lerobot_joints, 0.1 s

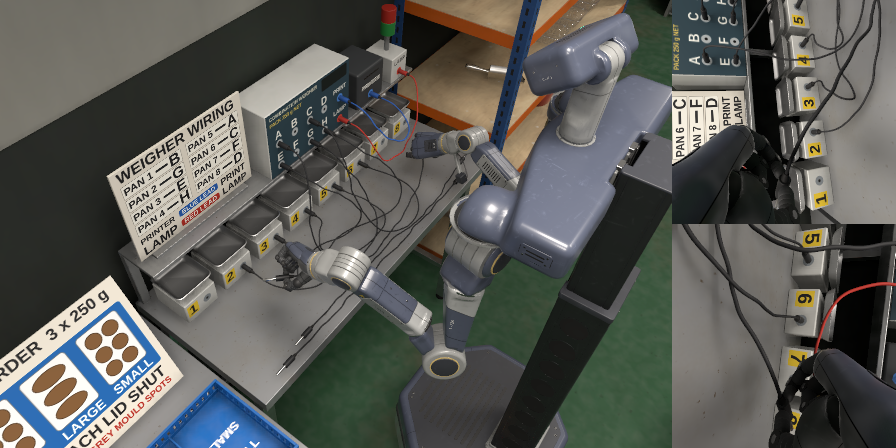R joints 89 -3 -72 107 9 -53 -77, 499 -316 70, 42 -59 -69, 77 63 -7, 3, tips 17 34 106, 19 59 108, 7 45 63, -10 43 56, -22 42 51. L joints 78 14 -45 123 37 -81 -79, 445 369 195, 50 49 -71, -70 72 0, 3, tips 18 -34 106, 18 -58 107, 7 -45 62, -10 -43 56, -22 -42 51. Torso joints 589. Base. Camera -145 917 1236, 42 -53 -74, -79 -62 -1
{"right_j1.pos": 88.5, "right_j2.pos": -2.7, "right_j3.pos": -72.1, "right_j4.pos": 106.8, "right_j5.pos": 8.5, "right_j6.pos": -53.4, "right_j7.pos": -76.6, "right_grip.pos": 3, "right_thumb_x.pos": 17.2, "right_thumb_y.pos": 33.9, "right_thumb_z.pos": 106.3, "right_index_x.pos": 18.7, "right_index_y.pos": 58.6, "right_index_z.pos": 107.9, "right_middle_x.pos": 6.5, "right_middle_y.pos": 44.9, "right_middle_z.pos": 62.6, "right_ring_x.pos": -10.0, "right_ring_y.pos": 43.2, "right_ring_z.pos": 55.7, "right_little_x.pos": -22.0, "right_little_y.pos": 42.2, "right_little_z.pos": 50.6, "left_j1.pos": 78.5, "left_j2.pos": 14.5, "left_j3.pos": -44.9, "left_j4.pos": 123.2, "left_j5.pos": 36.5, "left_j6.pos": -81.4, "left_j7.pos": -79.0, "left_grip.pos": 3, "left_thumb_x.pos": 17.9, "left_thumb_y.pos": -33.9, "left_thumb_z.pos": 106.3, "left_index_x.pos": 18.2, "left_index_y.pos": -58.5, "left_index_z.pos": 107.4, "left_middle_x.pos": 6.6, "left_middle_y.pos": -45.0, "left_middle_z.pos": 62.4, "left_ring_x.pos": -10.0, "left_ring_y.pos": -43.1, "left_ring_z.pos": 55.7, "left_little_x.pos": -21.8, "left_little_y.pos": -41.7, "left_little_z.pos": 51.0, "t1.pos": 589.3, "forward.pos": 0.0, "left.pos": 0.0, "turn_left.pos": 0.0}

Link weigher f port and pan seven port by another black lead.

{"right_j1.pos": 87.5, "right_j2.pos": 4.4, "right_j3.pos": -73.2, "right_j4.pos": 105.7, "right_j5.pos": 16.3, "right_j6.pos": -55.1, "right_j7.pos": -78.0, "right_grip.pos": 0, "right_thumb_x.pos": 18.2, "right_thumb_y.pos": 40.9, "right_thumb_z.pos": 103.3, "right_index_x.pos": 19.8, "right_index_y.pos": 51.6, "right_index_z.pos": 104.6, "right_middle_x.pos": 6.6, "right_middle_y.pos": 44.9, "right_middle_z.pos": 62.5, "right_ring_x.pos": -10.2, "right_ring_y.pos": 43.4, "right_ring_z.pos": 55.6, "right_little_x.pos": -21.6, "right_little_y.pos": 42.2, "right_little_z.pos": 50.5, "left_j1.pos": 72.8, "left_j2.pos": 23.4, "left_j3.pos": -44.5, "left_j4.pos": 125.5, "left_j5.pos": 41.2, "left_j6.pos": -86.3, "left_j7.pos": -70.5, "left_grip.pos": 0, "left_thumb_x.pos": 19.6, "left_thumb_y.pos": -48.9, "left_thumb_z.pos": 98.0, "left_index_x.pos": 21.4, "left_index_y.pos": -44.5, "left_index_z.pos": 99.4, "left_middle_x.pos": 6.6, "left_middle_y.pos": -45.0, "left_middle_z.pos": 62.3, "left_ring_x.pos": -10.1, "left_ring_y.pos": -43.4, "left_ring_z.pos": 55.4, "left_little_x.pos": -21.0, "left_little_y.pos": -40.9, "left_little_z.pos": 50.9, "t1.pos": 589.3, "forward.pos": 0.0, "left.pos": 0.0, "turn_left.pos": 0.0}
